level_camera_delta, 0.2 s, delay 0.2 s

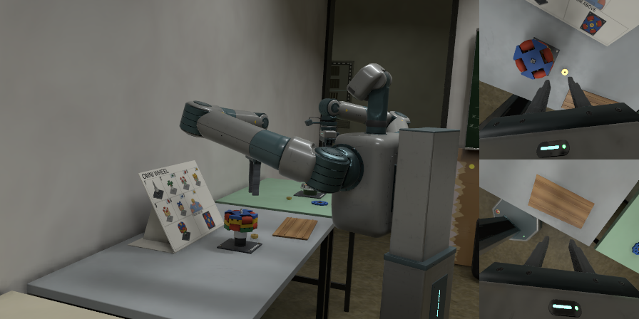R 368 285 1942, 0 100 0, 2 0 100, 52. L 67 348 1754, 0 100 -1, -20 1 98, 46. Base. Camera 540, 1 13 99, 100 -4 0

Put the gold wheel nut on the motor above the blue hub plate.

R500500500 L510573521501461500500 B500500500
